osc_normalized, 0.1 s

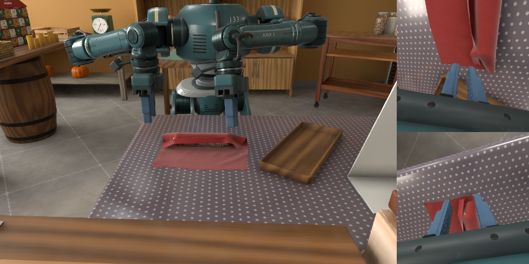R 479 -234 94, 1 0 -100, -99 17 -1, 39. L 544 -18 89, 27 4 -96, -86 45 -22, 16. Base. Camera 1249 -162 386, -91 7 -41, 8 100 -1

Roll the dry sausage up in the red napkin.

[-0.086, -0.064, 0.010, 0.001, 0.007, 0.000, -0.35, -0.029, -0.036, 0.005, 0.036, -0.133, -0.153, 0.71, 0.000, 0.000, 0.000]
